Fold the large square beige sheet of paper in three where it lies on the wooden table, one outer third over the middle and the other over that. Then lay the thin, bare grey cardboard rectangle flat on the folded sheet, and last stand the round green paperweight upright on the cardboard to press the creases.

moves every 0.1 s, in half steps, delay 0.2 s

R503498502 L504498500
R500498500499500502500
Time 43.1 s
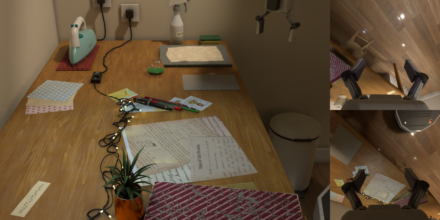C529 R587593539500600500572500430096e597497605 L652594370500600500572500430096e700499419

R482500494499498506500 L502498501
R453502486495494516500
R416502474493488528500
R381500462488482540500
R351492449488472548500
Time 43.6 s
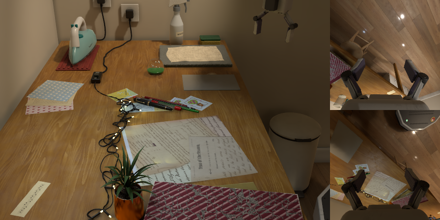C529 R579594537492600498574504433096e596495602 L652594370500600500572500430096e699499419

R333484437488460556500
R327474419491446562500
R331468401494430566500
R350468384502414564500
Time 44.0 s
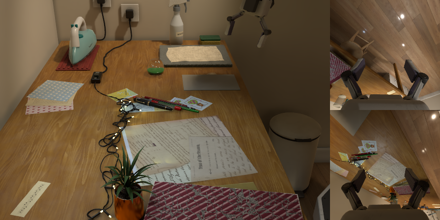C529 R553593528467593488582522447096e593491588 L651594370500600500572500430096e699499419

R383478371510402557500
R419494362520390549500
R459518365531382539500
R493542378540378531500
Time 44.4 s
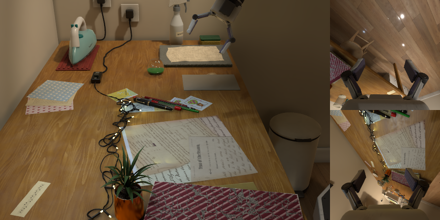C529 R524590503448577463581558505096e589492565 L651594370500600500572500430096e699499419

R518562402551380521500
R533576429559388514500
R541586454565398508500
R541588478564410505500
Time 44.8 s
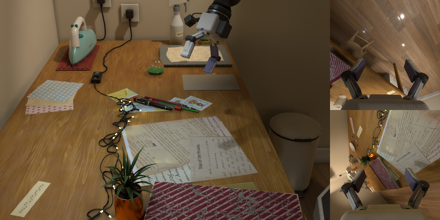C529 R524599484467582454548557567096e588501542 L651594370500600500572500430096e700499419

R535578495562424504500
R526564506556438503500
R520548509547454502500
R513532510536466502500
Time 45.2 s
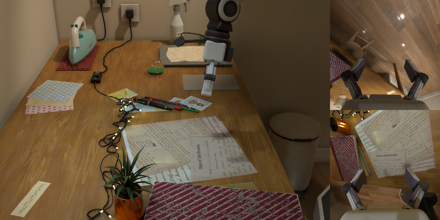C529 R530615480485596478498522598096e589513525 L651594370500600500572500430096e700499419

R509518508524478503500
hold
R503500502
hold
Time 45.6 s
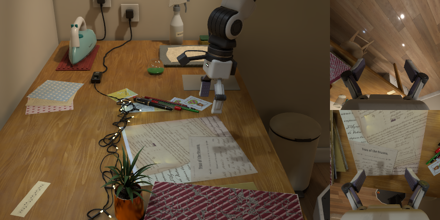C529 R532621481487599497477500597096e590518519 L652594370500600500572500430096e700498419

hold
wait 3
R505496503
hold
hold
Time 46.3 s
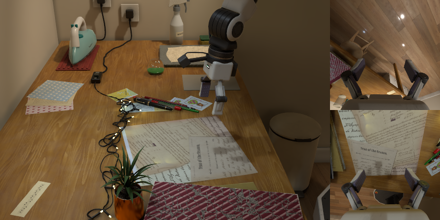C529 R533621481487599497477500597096e591518519 L652594370500600500572500430096e700499419

hold
R502526501500500500485
R499556502501500498470
R499578502
R497582501501500498464
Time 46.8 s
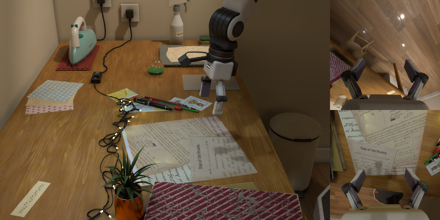C529 R533626481487599497477500597096e590522519 L652594370500600500572500430096e700499419

R500590500500500496500
R502594501501500494500
R504574500
R504546500499500497500
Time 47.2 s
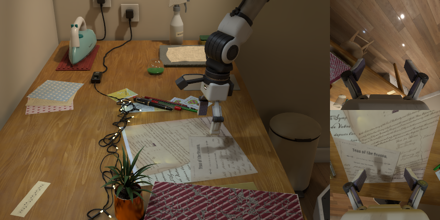C529 R532641481490599498477500597075e589539516 L651594370500600500572500430096e700499419

R504524500
R503514502
R503508502499500502500
hold
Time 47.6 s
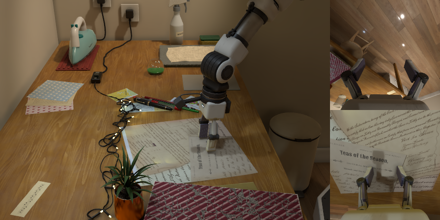C529 R532650481492600498477500597060e589547516 L652594370500600500572500430096e700498419

hold
hold
hold
R511504504
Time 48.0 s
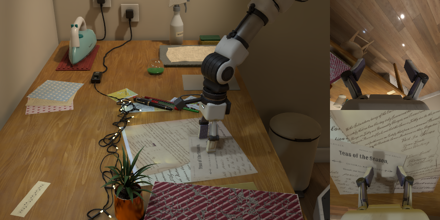C529 R532650481492600498477500597061e589547516 L652594370500600500572500430096e700499419

R524502507
R541502513
R555502516501500498500
R562502518
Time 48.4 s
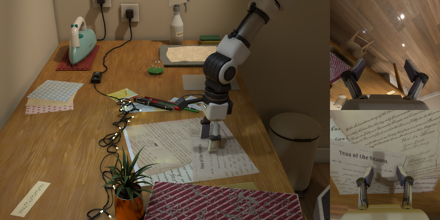C529 R535650482491600498477500597060e589543515 L652594370500600500572500430096e700499419

R564502517500500496500
R563502516
R564502517500500496500
R562502518502500497500
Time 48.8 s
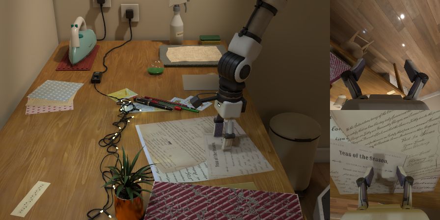C529 R546650484493600498477500597060e590534515 L652594370500600500572500430096e700499419

R562502518502500497500
R563502516500500496500
R564504517500500496500
R564502517
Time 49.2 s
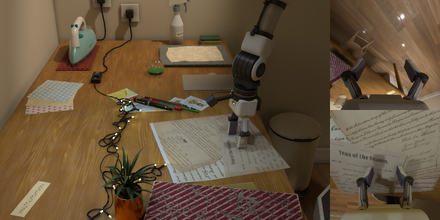C529 R557650487494600498477500597060e592528513 L652594370500600500572500430096e700499419

R562502518502500497500
R549502515
R535502511
R519494507
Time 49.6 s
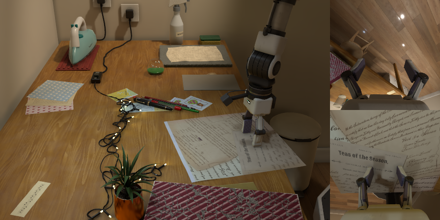C529 R568650489496600499477500597060e594524512 L652594370500600500572500430096e700499419

R511482504501500498504
R503456502
R499434502
R499444502
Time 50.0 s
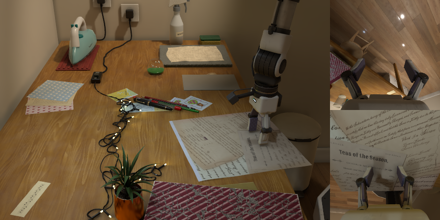C529 R569647490496600499477500597064e595520512 L651594370500600500572500430096e700499419

hold
R502494501
hold
hold
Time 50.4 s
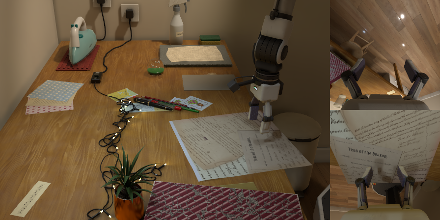C529 R569640490497600499477500597064e595514514 L652594370500600500572500430096e700499419

L503498502
hold
hold
hold
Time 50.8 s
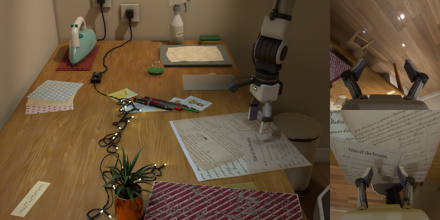C529 R569640490497600499477500597064e595514514 L652594370500600500572500430096e700499419

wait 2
R491478511500500500503
R481456521500500500506
R472440528
R470442536500502500500
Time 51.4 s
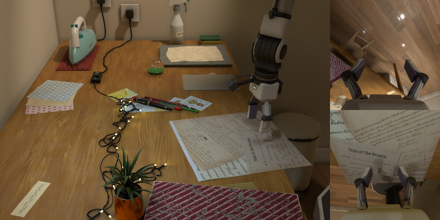C529 R567637491497600499477500597070e594512517 L652594369500600500572500430096e700499419

R459458557500508504500
R448478581502516508504
R439492599503520511500
R438496605505522512503
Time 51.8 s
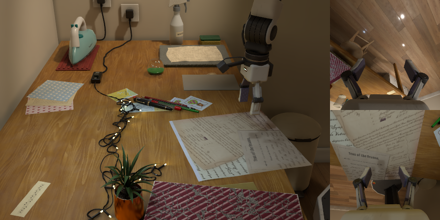C529 R560629501495600499481500598074e590506530 L652594370500600500572500430096e700499419

R438494605504522514500
R438492605504524514500
R439492603504522514500
R439492603504522514505
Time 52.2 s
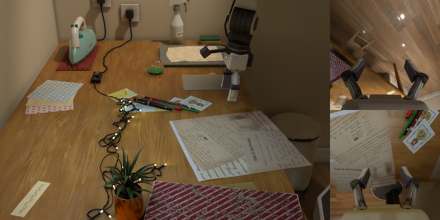C529 R548628520488599501495498600077e583507550 L652594370500600500572500430096e700499419

R438494605504522514500
R439492603505524512500
R439492603505524512500
R439492603505522515504
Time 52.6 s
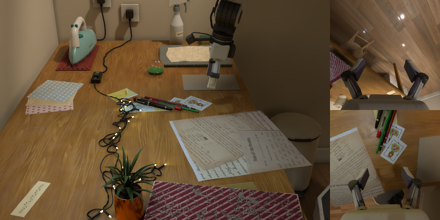C529 R536627540481598505510497599082e581510570 L652594370500600500572500430096e700499419

R439492603505522515500
R438492605504522514503
R436490604504524514500
R438492605505522512500
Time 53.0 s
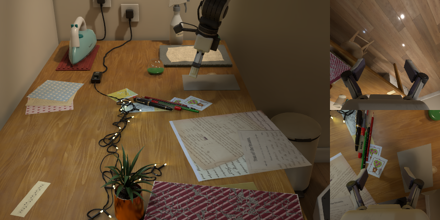C529 R523626561474596510526497597089e581515586 L652594370500600500572500430096e700499419

R438492605505522512500
R438490605504522514504
R438490605504524514500
R440490606504524514503
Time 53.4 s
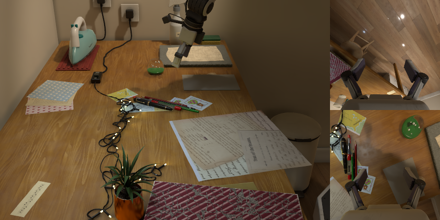C529 R513625578470594514538498593093e583521596 L652594370500600500572500430096e700499419

R440490606504522514500
R442490598505520512500
R461492565504514509500
R482492531
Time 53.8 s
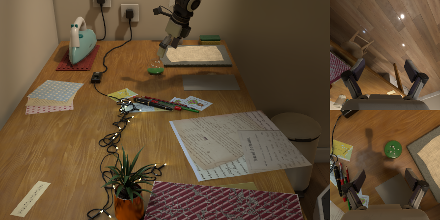C529 R500624600466592521552500586096e582527599 L652594370500600500572500430096e700499419

R499494506
hold
hold
hold
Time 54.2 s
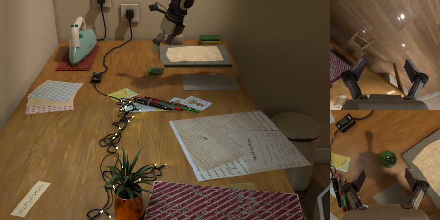C529 R499624602465591522553500585096e582528598 L652594370500600500572500430096e700499419

hold
R505496499
hold
hold
hold
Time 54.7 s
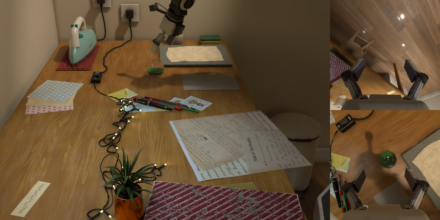C529 R499624602464591522553500585096e582528598 L652594370500600500572500430096e700499419

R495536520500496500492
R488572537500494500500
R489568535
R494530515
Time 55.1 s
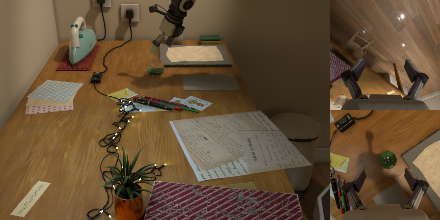C529 R497633606465591522551500586088e580533594 L652594370500600500572500430096e700499419

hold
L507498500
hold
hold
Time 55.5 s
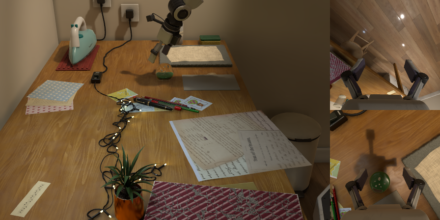C529 R496635607464591521551500586088e579537591 L652594370500600500572500430096e700499419

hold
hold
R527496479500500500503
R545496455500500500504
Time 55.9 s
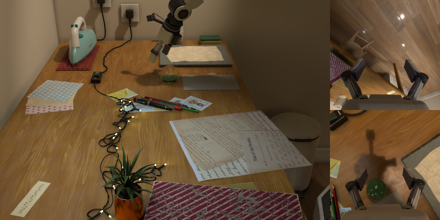C529 R496635606464591521551500586088e579537591 L652594370500600500572500430096e700499419

R558494437
R555494437
R539494458499498502500
R520496482
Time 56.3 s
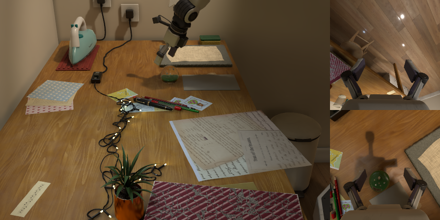C529 R505635596464591522551500586092e580530595 L652594370500600500572500430096e700499419

hold
hold
hold
R516512484
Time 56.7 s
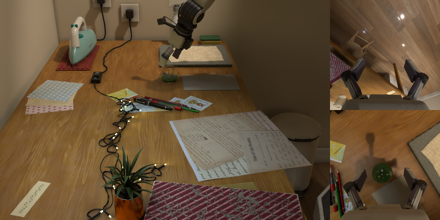C529 R506635595463591521550500587092e581529596 L652594370500600500572500430096e700499419

R524530470
R521542473
R507542488
R499544502
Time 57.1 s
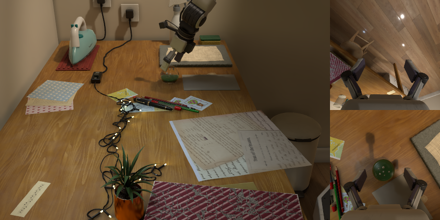C529 R508641591463591521550500587092e579530591 L652594370500600500572500430096e700499419

R497540505500500500500
R501526503
hold
hold
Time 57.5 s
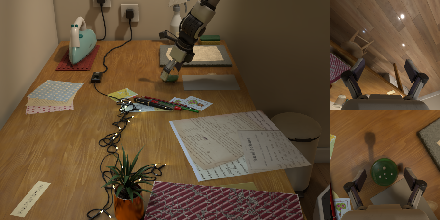C529 R507648591464591521550500586092e577536584 L651594370500600500572500430096e700499419

R506494501500500500460
R506496501500500500460
R504496500500500500460
hold
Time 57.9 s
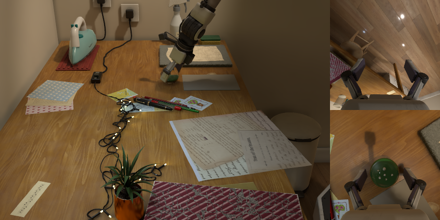C529 R507648591464591521550500586074e577537584 L652594370500600500572500430096e700499419

hold
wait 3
R514476496
R521454492
R526436487
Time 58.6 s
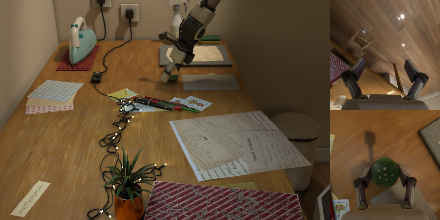C529 R507647591464591521550500587069e577536585 L652594370500600500572500430096e700499419

R530434481
R532450449500492500500
R529468415500484500500
R530482390500478500500
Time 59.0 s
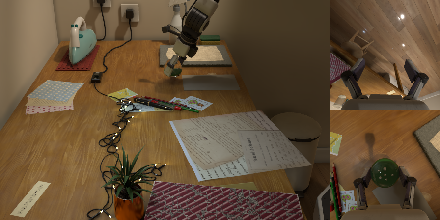C529 R512637587463591520549500587069e581527594 L652593370500600500572500430096e700499419

R529484385500476500500
R531484384500476500500
R532482387500476500500
R532482387498476499500
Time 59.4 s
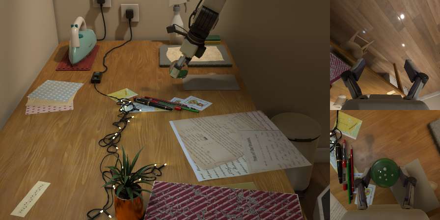C529 R516635566461591516536499593069e579522582 L651594369500600500572500430096e700499419

R530484386498476499500
R530484386498476499500
R530486386500476500500
R529490385499476502500
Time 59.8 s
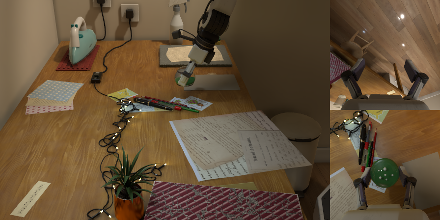C529 R521633544459591510522499598069e578517566 L652594370500600500572500430096e700499419

R528498386499476502500
R528504386498476499500
R525506387498476499500
R523506386497476501500
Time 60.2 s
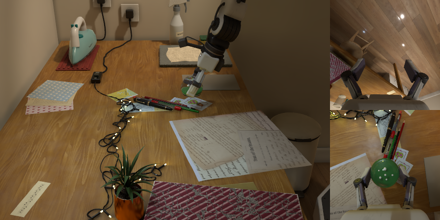C529 R525633525458591504508499600069e581515547 L652594370500600500572500430096e700499419

R526504385499476502500
R526502385499476502500
R526504385497476501500
R526504385497476501500
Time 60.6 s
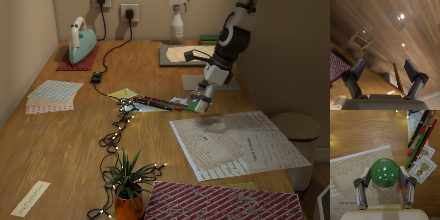C529 R529635504458591498493499600069e586518529 L651594370500600500572500430096e700499419

R522508392497478501500
R503528423499484502500
R486552461
R480556491
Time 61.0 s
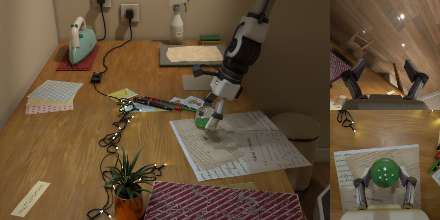C529 R532637483459591492479499598069e591524516 L652594370500600500572500430096e700498419

R488540500
R499516502
hold
hold
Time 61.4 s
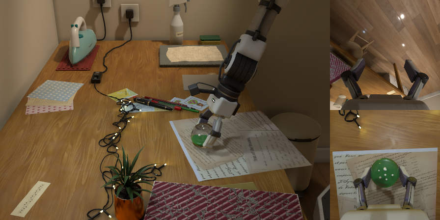C529 R529647480459591491477500597069e591534514 L651594370500600500572500430096e700498419

R505494503500500500500
hold
hold
hold
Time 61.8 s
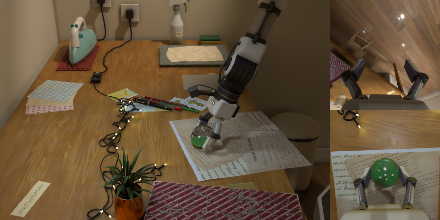C529 R529647480459591491477500597069e591535514 L652594370500600500572500430096e700498419

hold
hold
R507494504
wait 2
R505494503
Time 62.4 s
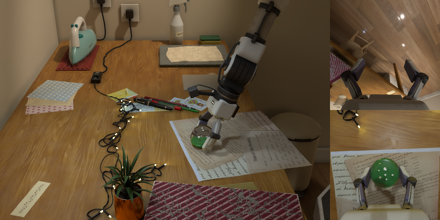C529 R529647480459591490477500597069e591534514 L652594370500600500572500430096e700498419

hold
hold
R505496503500500500525
hold
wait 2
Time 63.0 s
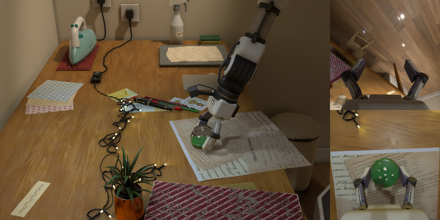C529 R529647480459591490477500597075e590534514 L652594370500600500572500430096e700498419

hold
hold
R518490506
R541474510
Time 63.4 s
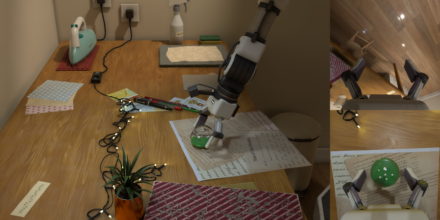C529 R529647480459591491477500597094e590534514 L652594370500600500572500430096e700499419

R561460515499500502496
R572454519
R562464518
R539480513
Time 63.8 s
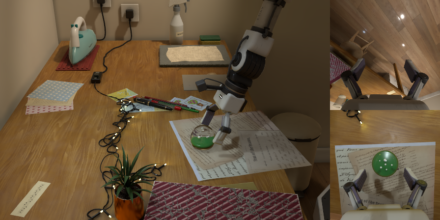C529 R537641482459590490477500597090e592525514 L652594370500600500572500430096e700499419

hold
hold
R504500505
hold
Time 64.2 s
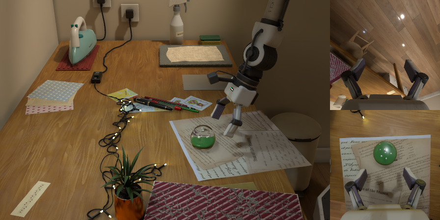C529 R541639483459591490477500597090e593521514 L652594369500600500572500430096e700499419

hold
hold
hold
hold
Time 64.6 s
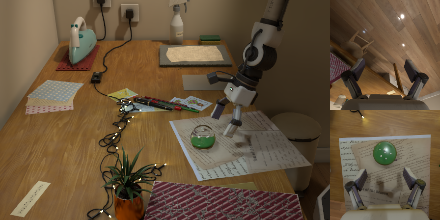C529 R541639483459591490477500597090e593520514 L652594370500600500572500430096e700499419

hold
R504500505
hold
hold
R505500503
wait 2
R541498513500500500494
R577498522500500500487
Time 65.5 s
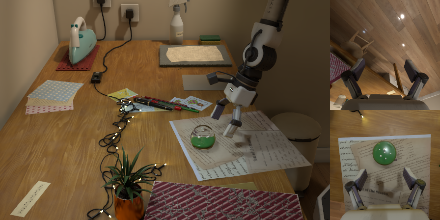C529 R541639483459591490477500597090e593521514 L652594370500600500572500430096e700499419

R605498527
R609496527500500500493
R609498527
R607498528500500500493
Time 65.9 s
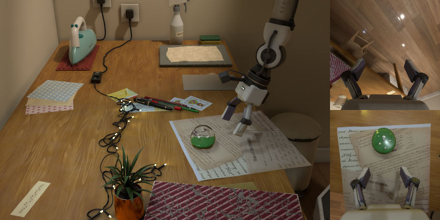C529 R557639487459591490477500597070e597515511 L652594370500600500572500430096e700499419

R606500530
R604500529501500498493
R607500528501500498500
R601502525
